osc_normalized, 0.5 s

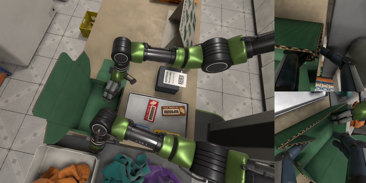R 725 19 78, 16 75 -64, 13 63 77, 58, tips 0 -38 145, 12 37 146, -12 37 146. L 739 211 19, 24 -7 -97, -1 100 -8, 2, tips 0 6 139, 12 -14 144, -12 -14 145. Base. Camera 590 201 727, 3 -34 -94, -97 -24 5

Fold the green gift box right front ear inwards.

[0.077, -0.269, -0.001, 0.000, 0.000, 0.000, 0.06, 0.000, -0.007, 0.001, 0.000, 0.000, 0.000, 0.000, 0.000, 0.000, 0.000, 0.000, 0.000, 0.000, 0.000, 0.000, 0.99, 0.000, 0.000, 0.000, 0.000, 0.000, 0.000, 0.000, 0.000, 0.000, 0.000, 0.000, 0.000]
